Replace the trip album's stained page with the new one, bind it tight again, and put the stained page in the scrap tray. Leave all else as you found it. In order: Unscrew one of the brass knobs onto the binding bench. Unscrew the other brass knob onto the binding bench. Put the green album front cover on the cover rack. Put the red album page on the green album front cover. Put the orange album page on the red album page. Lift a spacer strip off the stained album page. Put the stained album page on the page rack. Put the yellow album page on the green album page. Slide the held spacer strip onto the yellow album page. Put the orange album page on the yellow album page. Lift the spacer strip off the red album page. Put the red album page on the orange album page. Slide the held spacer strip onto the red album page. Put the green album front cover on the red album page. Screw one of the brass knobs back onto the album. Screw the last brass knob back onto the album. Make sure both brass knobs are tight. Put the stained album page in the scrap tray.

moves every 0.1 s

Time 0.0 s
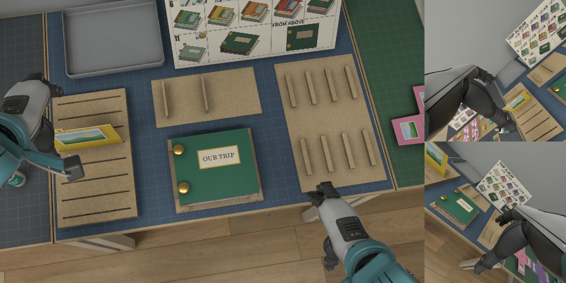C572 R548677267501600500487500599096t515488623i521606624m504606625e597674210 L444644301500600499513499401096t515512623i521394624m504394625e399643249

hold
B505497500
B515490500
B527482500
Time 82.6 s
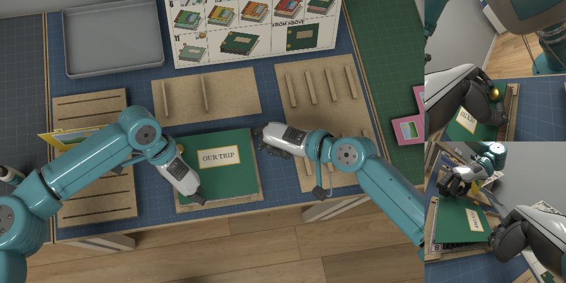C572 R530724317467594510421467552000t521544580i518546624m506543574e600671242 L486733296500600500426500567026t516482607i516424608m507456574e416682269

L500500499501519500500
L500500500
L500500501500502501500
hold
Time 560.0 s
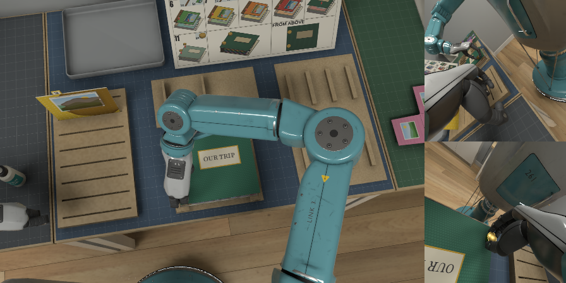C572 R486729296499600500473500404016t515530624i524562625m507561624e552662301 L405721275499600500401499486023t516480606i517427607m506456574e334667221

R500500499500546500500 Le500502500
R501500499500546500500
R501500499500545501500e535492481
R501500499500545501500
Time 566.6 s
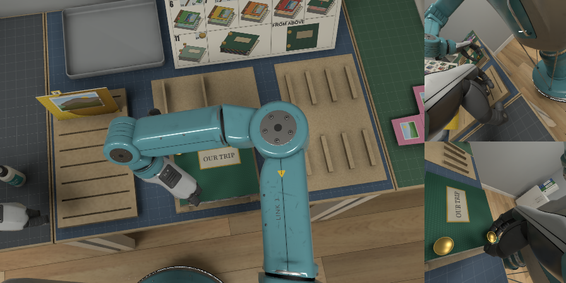C572 R485729295499600500580500440027t515525624i524567625m506567625e530663304 L405721275499600500401499486023t516480606i517427607m506456574e334667221

Rt500503500i500495500m500495500
Rt500504500i500495500m500495500
Rt500504500i500500499m500495500
Rt500504500i500501499m500500499
Rt500499500i500499499m500499499
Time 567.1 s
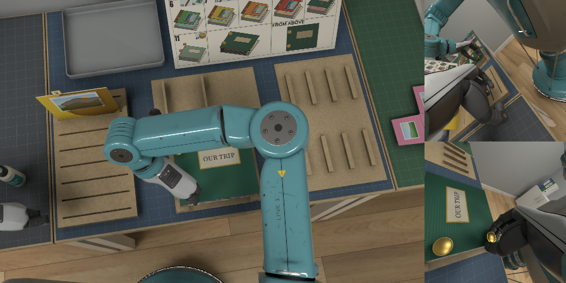C572 R485729295499600500580500440021t515529624i524566625m506563625e530663304 L405721275499600500401499486023t516480606i517427607m506456574e334667221

Rt501507498i499494499m500495498
Rt502516495i499489498m500490496
Rt502522493i498487497m500488496
R500500500t501516495i499491498m500492497
hold
Ri498491497
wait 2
R500500500500509500500
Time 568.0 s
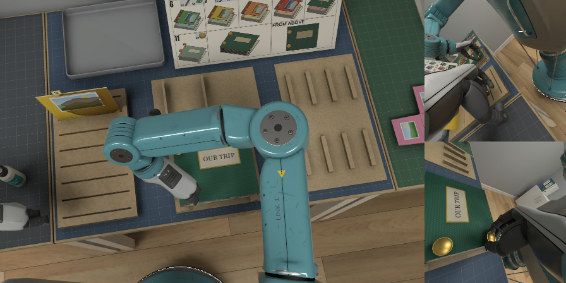C572 R485729295500600500579500439016t515530624i524563625m506561625e530663304 L405721275499600500401499486023t516480606i517427607m506456574e334667221

R500500500500520500500e509500500
R500500500500532500500
R500500500500541500500e524502498
R500500500499545501500
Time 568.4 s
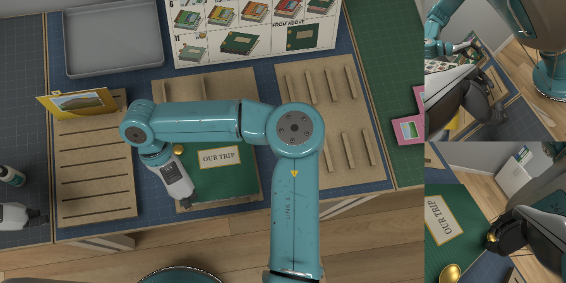C572 R485729295500600500547500412016t514530624i524562625m506561625e537664304 L405720275499600500401499486023t516480606i517427607m506456574e334667221

R501500500499546501500e534502495
R501500500500546500500
R501500500500546500500t504518495e538499490
R501500500500546501500t504520493i498490497m499491496
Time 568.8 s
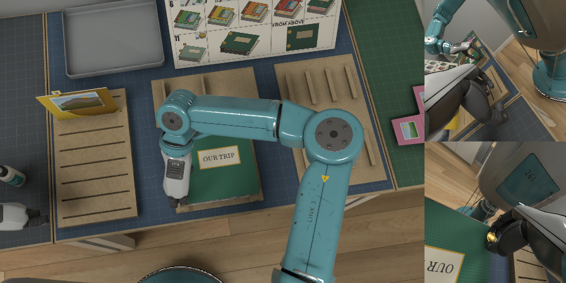C572 R486729296499600500473500404016t514530624i524562625m506561625e552664301 L405720275499600500401499486023t516480606i517427607m506456574e334667221

R501500499500546500500t505522492i498489496m499490495e539497484
R501501499500546500500t505523491i498488496
R501500499500545501500e535492481
R501500499500545501500
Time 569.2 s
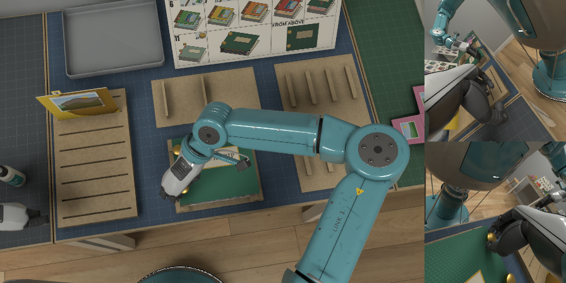C572 R486729296499600501418500442015t514531623i524562625m505560624e567662294 L405721275499600500401499486023t516480606i517427607m506456574e334667221

R501500499500545500500e525484482
R501500498500540500500
R500500498500534500500
R500501498500531500500e506487492
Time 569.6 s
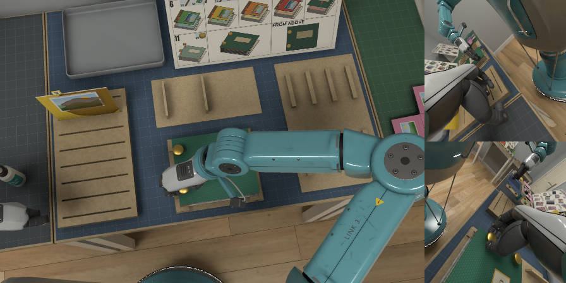C572 R486729296500600501400500495015t514531623i524562625m505560624e575655287 L405720275499600500401499486023t516480606i517427607m506456574e334668221

R500501497500531500500e509504493
R500501497500531500500e511522495 Le500500500
R500501498500531500500e509529498
R500501498501528500500
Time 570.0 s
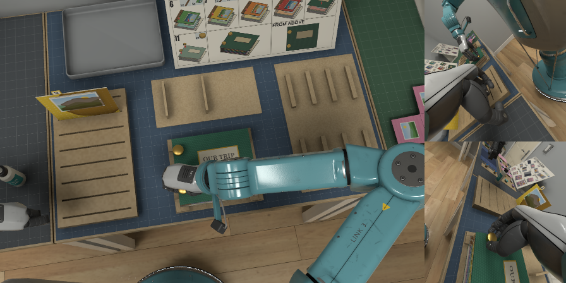C572 R486729295500600500408500540014t514532623i524562625m505560624e579661285 L405721275499600500401499486023t516480606i517427607m506456574e334667221

R500500498501522500500
R499500498501511500500
hold
R499500498500500500500
